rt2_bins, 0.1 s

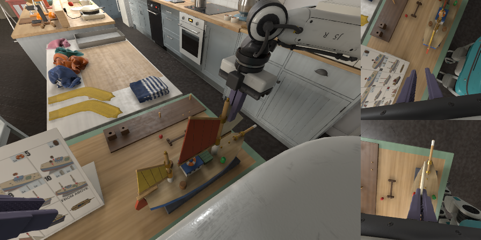R 334 -350 242, 1 0 -100, -100 -1 -1, 3. L 293 114 319, 14 -24 -96, -86 -52 0, 24. Base. Head -32 47. Camera 137 -42 577, 58 -36 -73, -53 -85 0

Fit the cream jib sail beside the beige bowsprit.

0 124 128 126 128 128 128 253 128 128 128 128 128 128 207 128 128 128 128 128
